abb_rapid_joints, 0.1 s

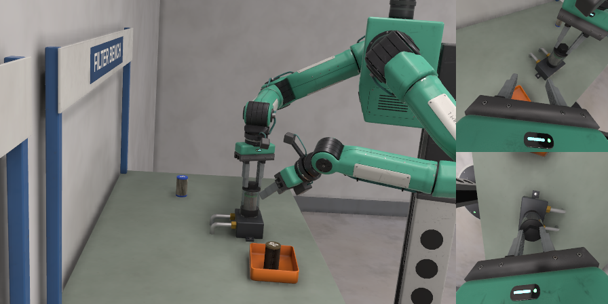R joints 63 -8 -92 84 -118 89 146, 422 196 976, 0 0 -100, 80 60 0, 33. L joints -48 30 25 136 -118 49 -32, 337 353 1007, 65 -38 -65, -50 -87 1, 62. Torso joints 820. Camera 152 1788 1468, 21 -95 -24, -97 -23 7
T_ROB_R: MoveAbsJ [62.5,-7.8,-91.8,84.3,-117.6,89.4,146.1], vmax, fine, tool0;
T_ROB_R: g_MoveTo 32.7;
T_ROB_L: MoveAbsJ [-47.7,30.1,25.4,136.5,-117.7,49.5,-31.6], vmax, fine, tool0;
T_ROB_L: g_MoveTo 61.7;
Set_torso [820.3];

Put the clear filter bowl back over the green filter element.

T_ROB_R: MoveAbsJ [62.3,-7.8,-91.5,84.4,-117.6,89.3,147.0], vmax, fine, tool0;
T_ROB_R: g_MoveTo 0.0;
T_ROB_L: MoveAbsJ [-47.7,30.1,25.4,136.4,-117.7,49.5,-31.6], vmax, fine, tool0;
